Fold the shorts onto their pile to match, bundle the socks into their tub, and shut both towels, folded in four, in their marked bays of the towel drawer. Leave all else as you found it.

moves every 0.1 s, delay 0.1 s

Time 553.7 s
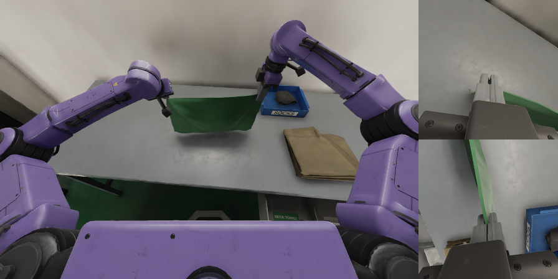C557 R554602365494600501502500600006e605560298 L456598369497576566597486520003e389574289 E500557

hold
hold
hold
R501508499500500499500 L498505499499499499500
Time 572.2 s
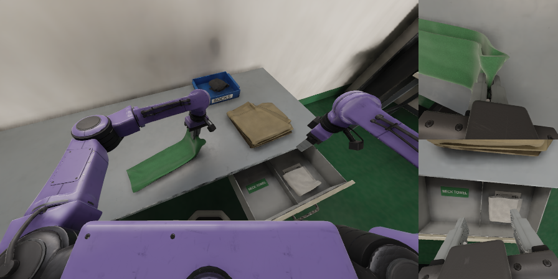C557 R599624325501600508578494563070e637572245 L482642346486599491583516553010e418582306 E500557

L480478487502500495500
L480480486503500495500
L479482486503500495500
L479483487503500495500
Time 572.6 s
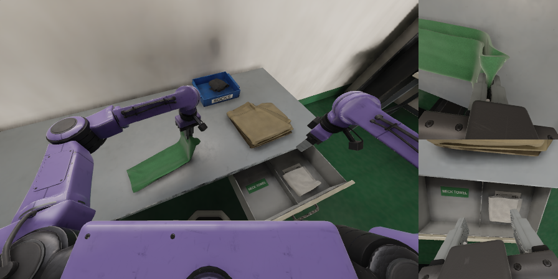C557 R599624325501600508578494563070e637572245 L475636342492600495584510553010e407580301 E500557

L479484487503500494500
L478486487504500493500e466500477
L477487487504500493500e465502474
L476488486505500492500e467503472
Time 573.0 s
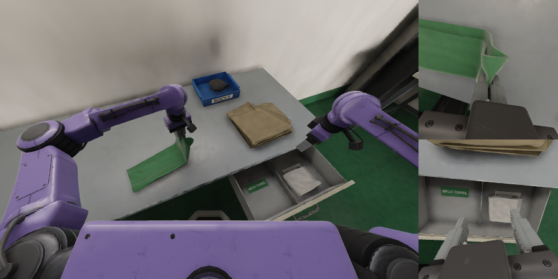C557 R599624325501600508578494563070e637572245 L468630337499600499584501554008e396579294 E500557

L476488486505500492500e468501470
L475488485505500492500e467500466
L475489485505500492500
L475490484505500492500
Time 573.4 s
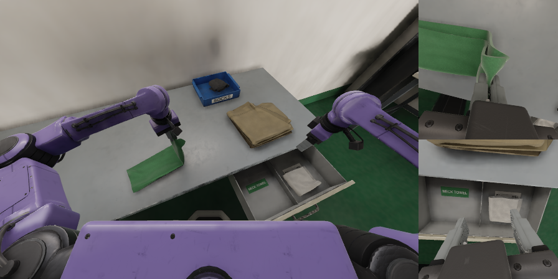C557 R599624325501600508578494563070e637572245 L460626333508600505584490553008e385579283 E500557

L475491484505500492500
L477493485505500492500
L483495490
hold
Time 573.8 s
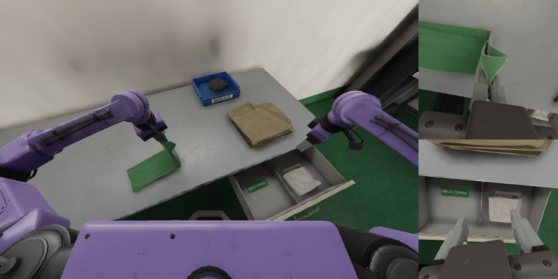C557 R599624325501600508578494563070e637572245 L452624327517598511583480552008e376578270 E500557

hold
hold
hold
hold
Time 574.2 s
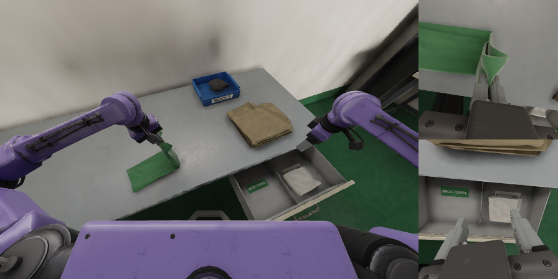C557 R599624324501600508578494563070e637572245 L451623327518598512582478552008e376577269 E500557

hold
L493502496502500496500
L486504492504500494500
L480507487505500492500
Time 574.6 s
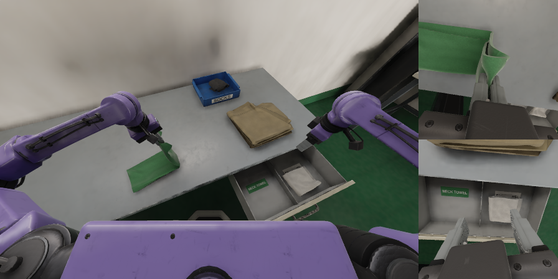C557 R599624324501600508578494563070e637572245 L450624326520597513582477552008e374577265 E500557

L478508485506500491500
L478509485506500491500
L479509486506500491500
L480509486506500491500
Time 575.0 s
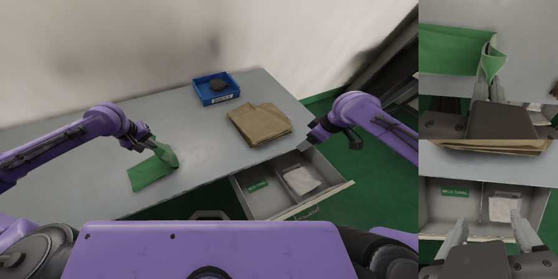C557 R599624325501600508578494563070e637572245 L443626322529594519579466550008e370574249 E500557

L480510487506500491500
L481510487506500491500
L480512487505500491500
L481512487505500492500
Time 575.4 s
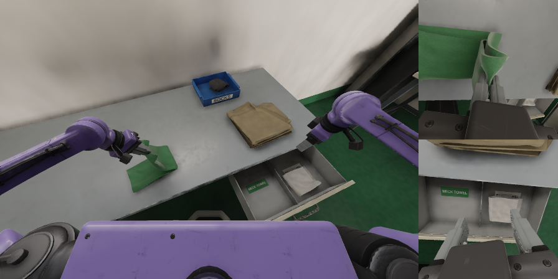C557 R599624325501600508578494563070e637572245 L436630317538589525575455548008e369570234 E500557

L481514488505500492500e505485467
L482514488505500492500e506487471
L482515488504500493500
L482516489504500493500
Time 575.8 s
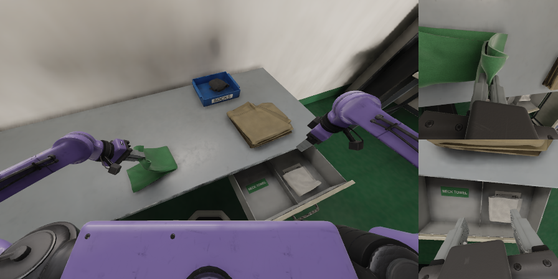C557 R599624325501600508578494563070e637572245 L430634313546584529571446545008e370565223 E500557

L483518489505500493500
L483519490505500493500
L483520490505499493500
L483521490504499493500
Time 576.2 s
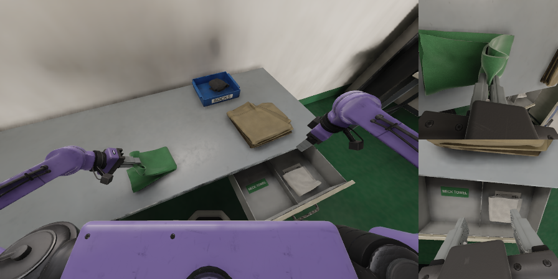C557 R599624325501600508578494563070e637572245 L425640309552579534567438542008e372564217 E500557

L485520490504500493500
L489515493
hold
L498503499501500499500
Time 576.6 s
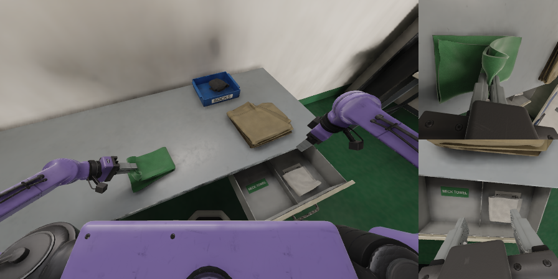C557 R599624325501600508578494563070e637572245 L420646306557574537562432539008e373565215 E500557

hold
hold
hold
hold
L499504498501500499500
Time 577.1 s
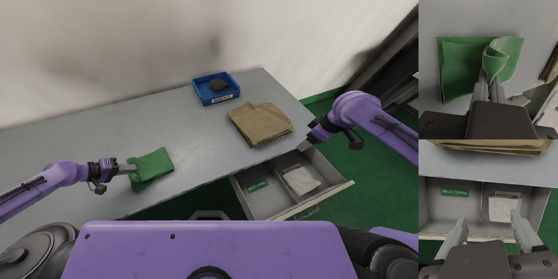C557 R599624325501600508578494563070e637572245 L420647306557573537562432539008e373566214 E500557

L498509496502500497500
L496513495503500496500
L495515494503500496500
L494515494503500496500
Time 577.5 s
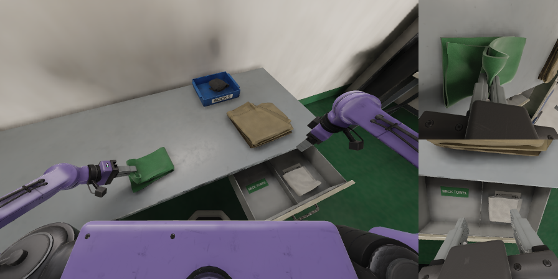C557 R599624325501600508578494563070e637572245 L419650305559571539560429537008e373567214 E500557

L494515495502500496500
L495515495502500496500
L496513495502500496500
L498509496502500497500
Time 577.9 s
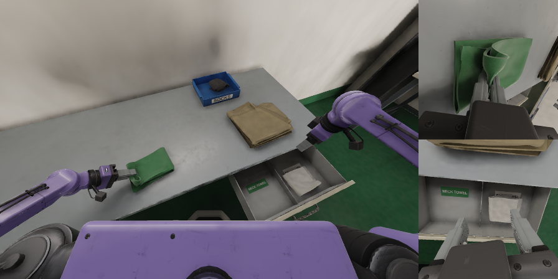C557 R599624325501600508578494563070e637572245 L417655303562567540557426536008e373570213 E500557

hold
hold
L500500500
hold
hold
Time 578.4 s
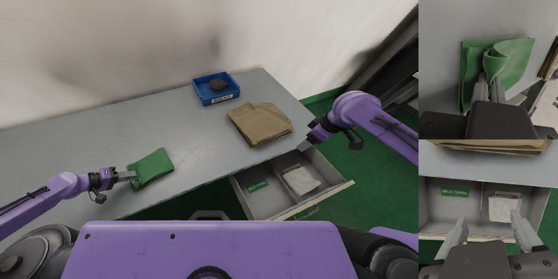C557 R599624325501600508578494563070e637572245 L416657303563566541556425535008e373570213 E500557

L501499500500500500504
L502497500500500500515
L502496501
L502495501500500500511
L502496501
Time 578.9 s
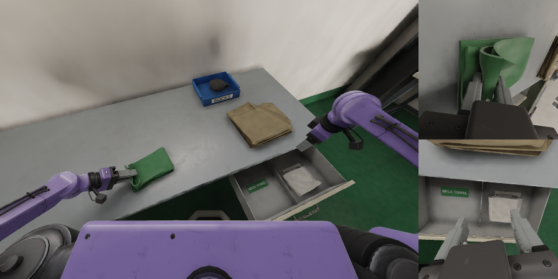C557 R599624325501600508578494563070e637572245 L417656303563566541556425535033e373570213 E500557

L501496500
L494496496
L487495491499500501504
L483493489
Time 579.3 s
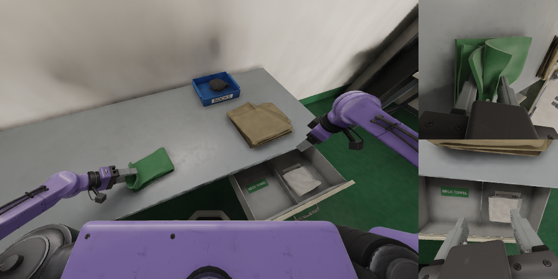C557 R599624325501600508578494563070e637572245 L416654302563566541556425535038e374569211 E500557

L483491489499500502500
L485488492499500502500
L488486494498500503504
L492484497497500504500
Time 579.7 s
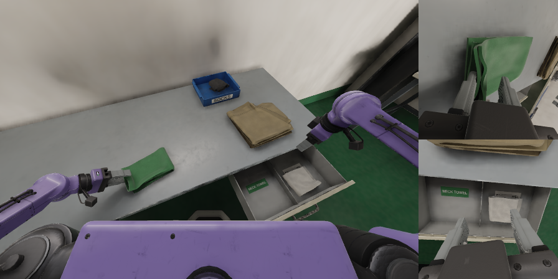C557 R599624325501600508578494563070e637572245 L411651299561568540558427536042e376567207 E500557

L495484498496500506504
L497481501494500510500
L498478504491500513505
L501474508489500516500
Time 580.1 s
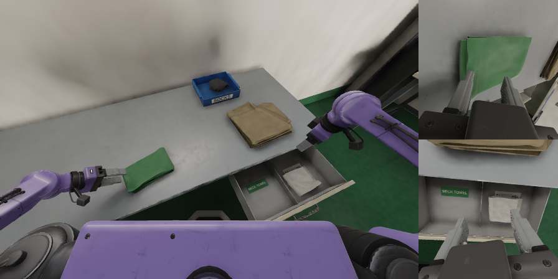C557 R599624325501600508578494563070e637572245 L409645298556575537563434540051e377561206 E500557

L504470512489500517504
L507466515489500518500
L508464517490500517500
L506473513493500512500
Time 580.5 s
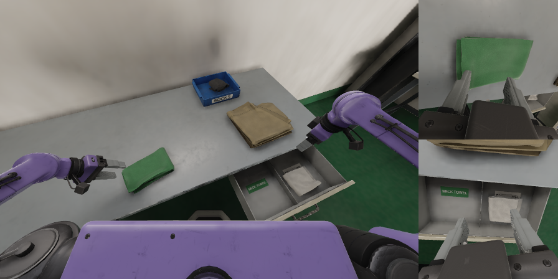C557 R599624325501600508578494563070e637572245 L410635302540588526574453547055e375556212 E500557

hold
hold
hold
hold
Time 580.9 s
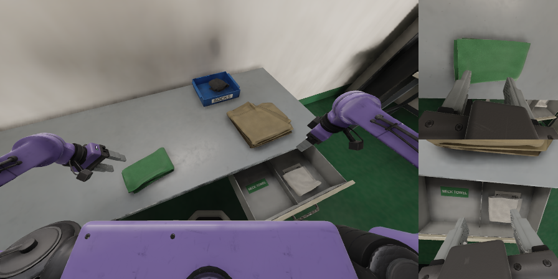C557 R599624325501600508578494563070e637572245 L412630305533592522578461549055e374556215 E500557

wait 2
L501500500
L501500500499500500500
hold
L501501500
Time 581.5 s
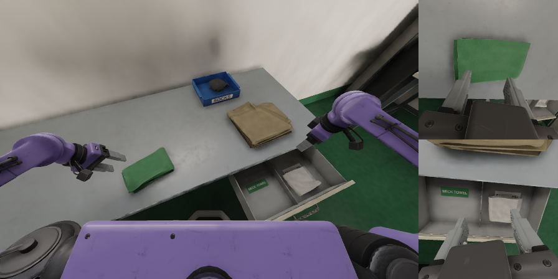C557 R599624325501600508578494563070e637572245 L412630305533592521578461549055e374556216 E500557

hold
hold
L500500500
hold
R495500502500496500500
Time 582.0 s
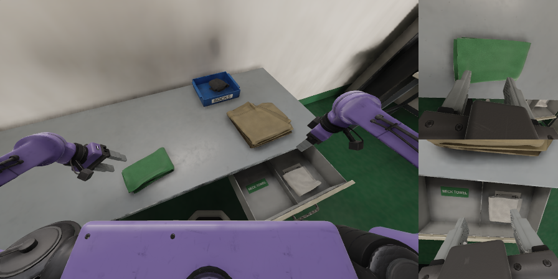C557 R599624325501600508578494563070e637572245 L412630305533592521578461550055e374556216 E500557

R487500506501488501500
R478500510502481501500
R473500512503477501500
R471500511503475501503
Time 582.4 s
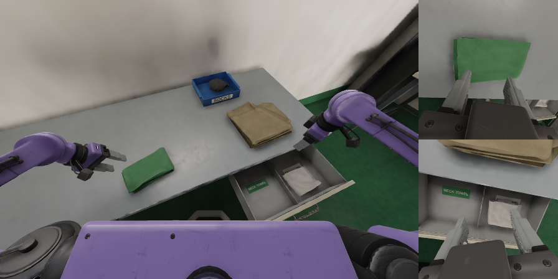C557 R594624327498599510566494575070e636572249 L412630305533592521578461549055e374556216 E500557

R471500511503475502500
R472500510503475502496
R471500509503475502500
R470501509503475501500
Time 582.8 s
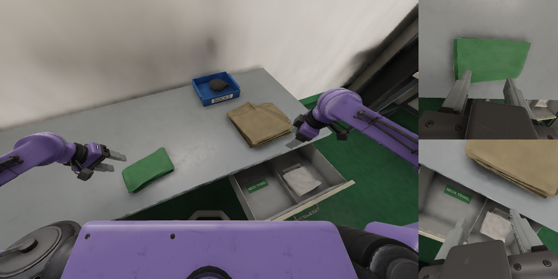C557 R584624330493599512542492590069e635570255 L412630305533592521578461549055e374556216 E500557

R469501509502475501500
R469501509502475501500
R468501507502476502500
R468501507503476502503
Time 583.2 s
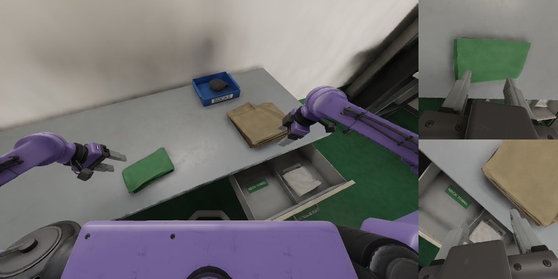C557 R575624333489599512515490598069e633569262 L412630305533592521578461550055e374556216 E500557

R467502507503475502500
R467503508503475502495
R466503508503475502500e489502525
R465503508503475502500
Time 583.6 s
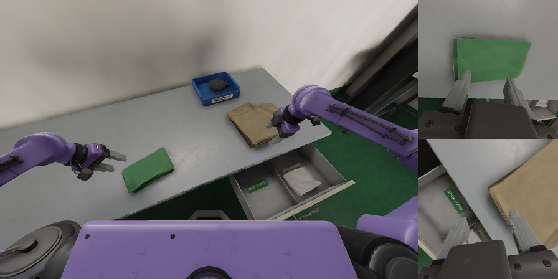C557 R564625335484598511487487598067e630568269 L412630305533592521578461550055e374556216 E500557

R465503507503475502500
R466503506503476502500
R466503505503476501500
R465503505503476501503
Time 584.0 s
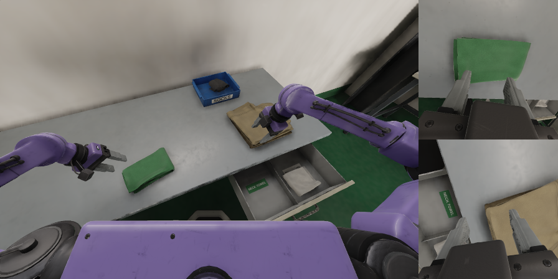C557 R553627337479597508460484590067e626569277 L412631305533592521578461550055e374556216 E500557

R465503505503475501500
R465503504503475502495
R465502504503475502500e483506522
R465501503503475502500
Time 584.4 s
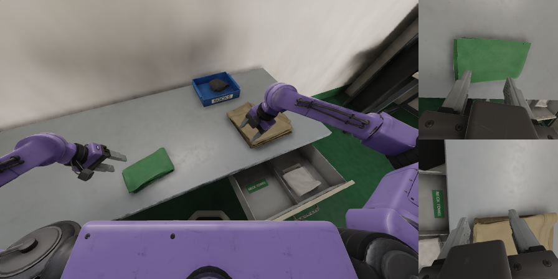C557 R542628339476597505436480574065e620569285 L412631305533592521578461550055e374556216 E500557

R465501503503476502500
R464502503503476503500
R462504504503476503500
R460505504503475504503e475509523
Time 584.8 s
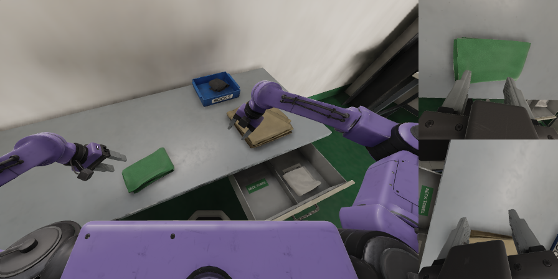C557 R530628340473596501419477553065e613571293 L412630305533592521578461549055e374556216 E500557

R458505504504475504500e472512522
R458505505504476504495e471513521
R457506505504476504500e468512521
R457508504504476504500e466513520
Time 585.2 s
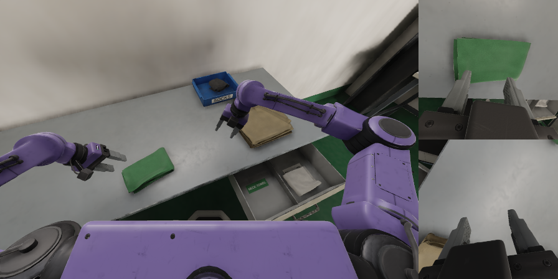C557 R516630342469595496408472527063e603575300 L412630305533592521578461550055e374556216 E500557

R456509502504476504500e464513519
R457509501504476504500e465514516
R457509500504476504500
R458509499504476504503
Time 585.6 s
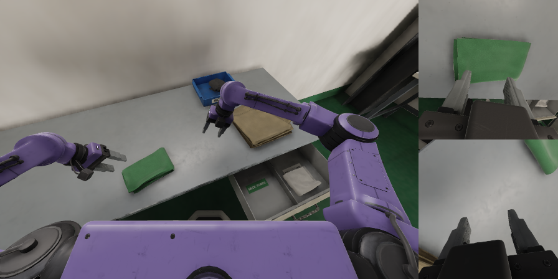C557 R502633343467594490406467500063e591579306 L412630305533592521578461550055e374556216 E500557

R459509497504476504500
R460509495504476504496
R460510494504476504500e463513507
R461510492504476504500e463514505
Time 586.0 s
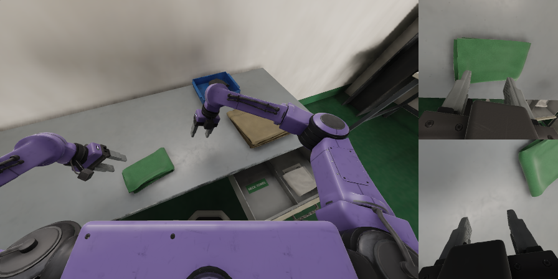C557 R488637342467593485411464472060e579582309 L412631305533592521578461550055e374556216 E500557

R463510489504477503500e465513503
R465510487503481503500e469511501
R466510486502488503500e473509500
R467511485e475509499
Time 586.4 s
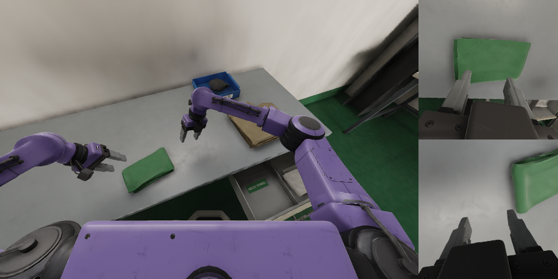C557 R476640338468593480421462452060e567586310 L412630305533592521578461550055e374556216 E500557

R468512485500498502500
R469513484499499502500
R469514484499499502500
R469515485499499502500
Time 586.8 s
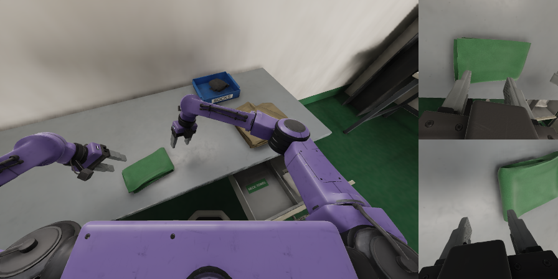C557 R466644333466592479423460450060e559589309 L412630305533592521578461550055e374556216 E500557

R470515486499499502500
R476513488499499502500
R485508492
hold
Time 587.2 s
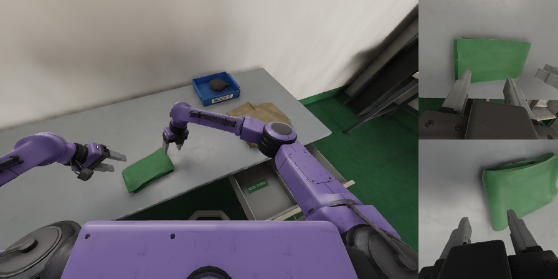C557 R457649329465591477425458450060e552591308 L412630305533592521578461550055e374556216 E500557

hold
R500500500
hold
R500501500500500501503
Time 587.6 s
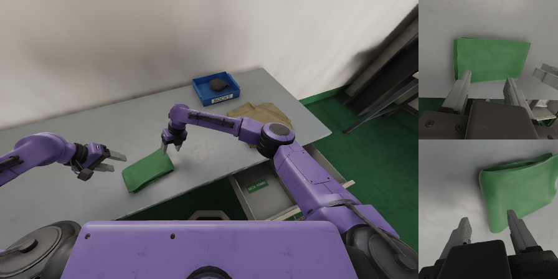C557 R457649329465591477425458450060e552591308 L412630305533592521578461550055e374556216 E500557

R498506495497501506500e507515497
R497511491494501511493
R495515488491502515500
R495516488490502516500
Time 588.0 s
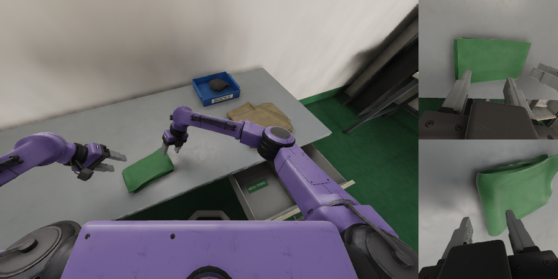C557 R456652326456586473429448453056e555597306 L412630305533592521578461549055e374556216 E500557

R494516490490502516500
R493516492491502514497
R493516494493501511500
R495516495495501508500
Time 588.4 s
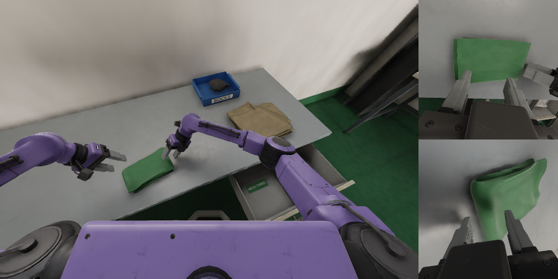C557 R453657323442574465438433460053e558606303 L412630305533592521578461549055e374556216 E500557

R497511497
hold
hold
hold
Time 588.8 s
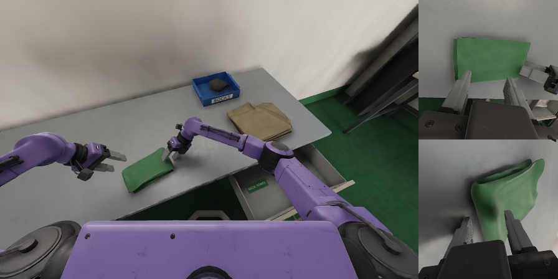C557 R452659323439571464440429462052e557608302 L412630305533592521578461549055e373556216 E500557

R498503499500500500494
R497503498500500500488
R496503498
R497502498500500500494
R498502498
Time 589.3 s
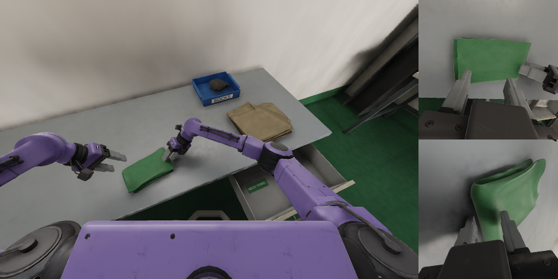C557 R452660322439571464440429462034e557608301 L412630305533592521578461550055e374556216 E500557

R498503498500500500490
R497503498500500500490
R496503498500500500497
R496502498
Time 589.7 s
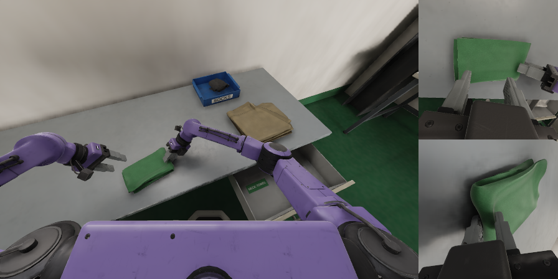C557 R451661321439571464440429462024e556608301 L412630305533592521578461550055e374556216 E500557

R497502498500500500490
R498503498500500500490
R498503498500500500490
R497504498
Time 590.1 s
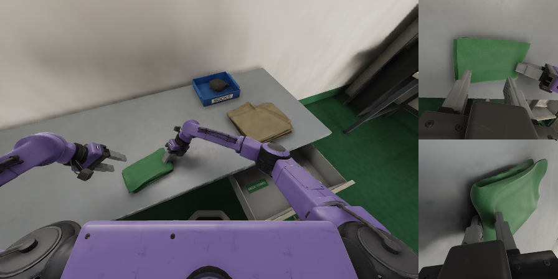C557 R450662321439571464440429462021e555609301 L412630305533592521578461550055e374556216 E500557

R497504498500500500494
hold
hold
R500502500500500500494
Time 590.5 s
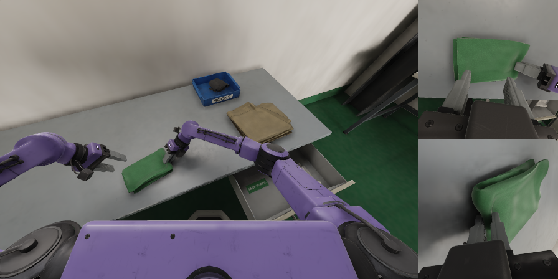C557 R449663320439571464440429462013e555609301 L412630305533592521578461549055e374556216 E500557

R500502500500500500494
R500502500500500500494
R500501500500500500494
R500502500500500499495
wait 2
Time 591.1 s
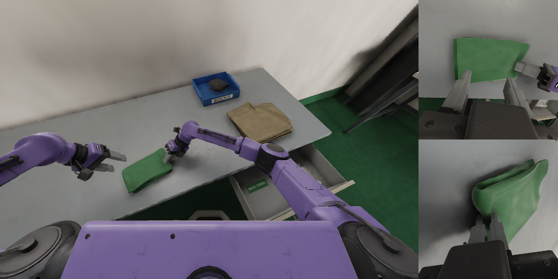C557 R449663320439571463440429462011e554609301 L412630305533592521578461549055e374556216 E500557

hold
R500502500500500500500
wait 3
R504498503500501499500e504502499
R509496507
R515494512501502499500
R519494514501502499500
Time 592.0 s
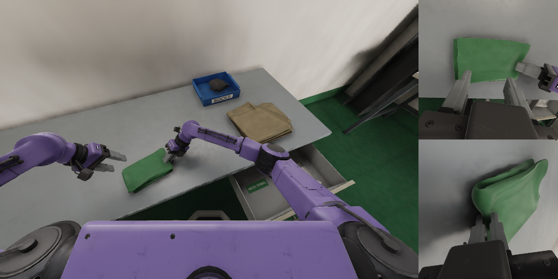C557 R451662322439571464440429463010e556609301 L412630305533592521578461549055e374556216 E500557

R521494515501502499500
R522495515500503499500
R525496515500505499500
R528497516500507498500
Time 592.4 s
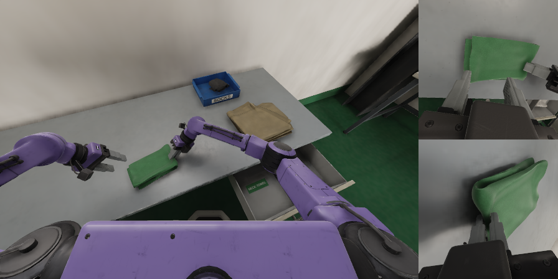C557 R457660326439572467438430464010e562608302 L412630305533592521578461549055e374556216 E500557

R533498518500508498500e531499499
R537499520501509498500e532500498
R539500521501510499500
R539500522501510499500
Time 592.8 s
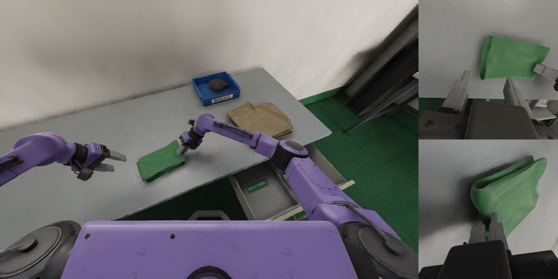C557 R468659333438573473433432469010e573607302 L412630305533592521578461549055e374556216 E500557

R539500519500512499500
R539500517500515498500
R539499514500517498500e539497489
R540499511500518498500
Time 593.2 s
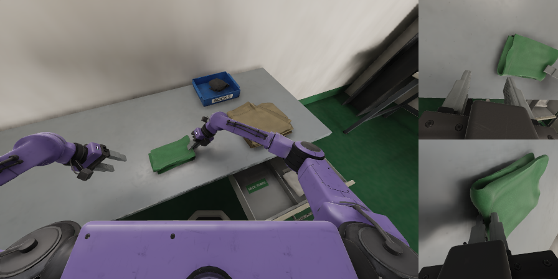C557 R481659339436575483428433479010e585605300 L412630305533592521578461550055e374556216 E500557

R542498508500518499500
R544499506500519499500
R544500504500519499500e541493479
R543500503499519499500e538493478
